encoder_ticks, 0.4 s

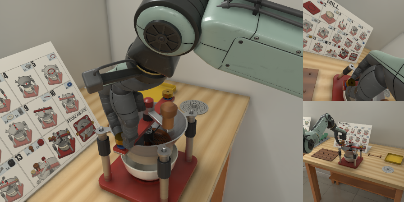R joints -23 19 87 -25 -79 42, 668 169 189, -1 -1 -100, 94 -35 0, 8, tips 20 37 149, 21 76 150, 8 53 79, -13 50 71. Torso joints 840. Base. Camera 386 444 482, 53 -68 -50, -80 -61 -2
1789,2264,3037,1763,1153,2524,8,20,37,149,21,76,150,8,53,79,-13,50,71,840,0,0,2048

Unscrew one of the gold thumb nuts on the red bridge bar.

1867,2233,3081,1997,1247,2127,0,21,50,145,24,59,145,8,54,76,-13,50,69,840,0,0,2048
